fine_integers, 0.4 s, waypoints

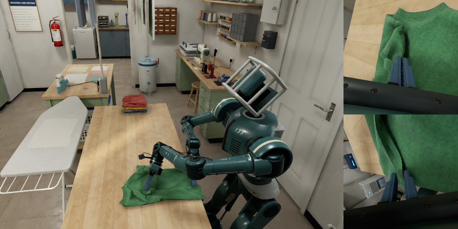R 306 18 907, 13 67 -73, 1 -74 -67, 14. L 552 11 912, 43 56 -70, 2 -79 -62, 2. Base. Camera 604 912 1790, -17 -87 -46, -98 18 2
30553,1753,90741,-24015,477,-1593,1414,55161,1113,91158,-24196,1667,-5553,228,0,0,0

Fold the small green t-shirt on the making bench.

30576,1779,90734,-24007,476,-1598,1755,55163,1108,91176,-24179,1666,-5551,1828,-4,12,0
